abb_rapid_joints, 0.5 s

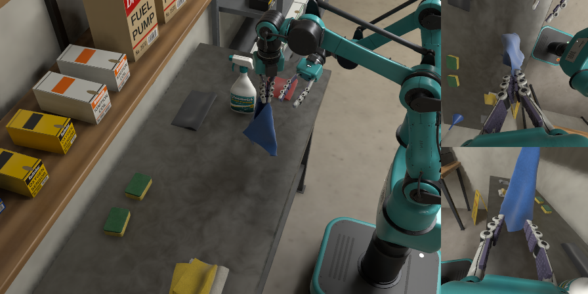R joints 12 16 138 70 86 -89, 509 -34 245, 26 90 -34, 96 -28 0, 46. L joints -4 17 76 0 90 -56, 550 145 400, 0 0 -100, -87 -50 0, 2. Torso joints 150. Camera 274 1207 1399, 25 -61 -75, -94 -35 -2
T_ROB_R: MoveAbsJ [11.9,16.4,138.0,70.1,86.0,-88.7], vmax, fine, tool0;
T_ROB_R: g_MoveTo 46.4;
T_ROB_L: MoveAbsJ [-3.7,16.6,75.6,0.1,89.9,-56.3], vmax, fine, tool0;
T_ROB_L: g_MoveTo 1.6;
Set_torso [150.3];

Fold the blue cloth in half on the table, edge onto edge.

T_ROB_L: g_MoveTo 0.0;
